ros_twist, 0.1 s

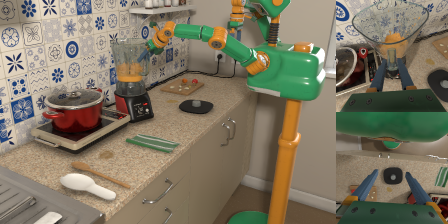R 228 23 341, 0 0 -100, 0 100 0, 80. L 554 347 314, 73 -18 -66, -25 -97 -1, 30. Camera -300 1556 640, 47 -80 -37, -86 -51 1

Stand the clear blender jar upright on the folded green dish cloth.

right_twist: {linear: {x: 0.000, y: 0.000, z: 0.000}, angular: {x: 0.00, y: 0.00, z: 0.00}}
right_gripper: {position: 0.080}
left_twist: {linear: {x: 0.023, y: -0.001, z: 0.007}, angular: {x: 0.00, y: 0.00, z: 0.00}}
left_gripper: {position: 0.030}
